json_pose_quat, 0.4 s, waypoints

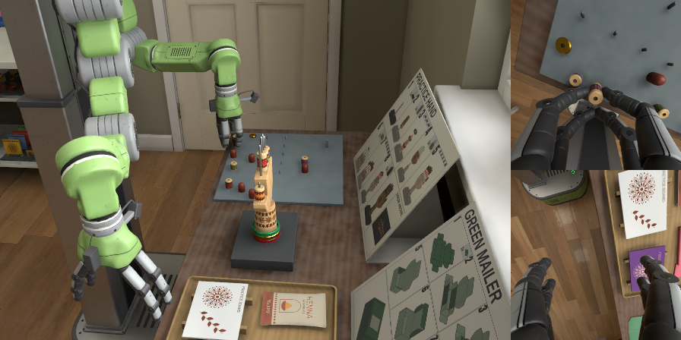R 200 -564 135, 0 1 -100, 98 -20 0, 126, tips 18 -74 147, 18 74 147, -18 74 147, -18 -74 147. L 251 146 33, 0 0 -100, 41 -91 0, 13, tips 18 14 146, 18 -16 145, -18 -6 146, -18 5 146. Base. Camera 533 -1164 771, -14 84 -53, 99 13 -5
{"right": {"position": [0.200, -0.564, 0.135], "rotation": [0.005, -0.775, -0.632, -0.002], "gripper": 0.126, "thumb": [0.018, -0.074, 0.147], "index": [0.018, 0.074, 0.147], "middle": [-0.018, 0.074, 0.147], "ring": [-0.018, -0.074, 0.147]}, "left": {"position": [0.251, 0.146, 0.033], "rotation": [0.001, 0.978, 0.208, 0.000], "gripper": 0.013, "thumb": [0.018, 0.014, 0.146], "index": [0.018, -0.016, 0.145], "middle": [-0.018, -0.006, 0.146], "ring": [-0.018, 0.005, 0.146]}, "base": [0.000, 0.000, 0.000]}

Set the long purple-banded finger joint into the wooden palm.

{"left": {"position": [0.251, 0.146, 0.037], "gripper": 0.000, "thumb": [0.018, 0.006, 0.143], "index": [0.018, -0.004, 0.141], "middle": [-0.018, 0.007, 0.140], "ring": [-0.018, -0.008, 0.140]}}
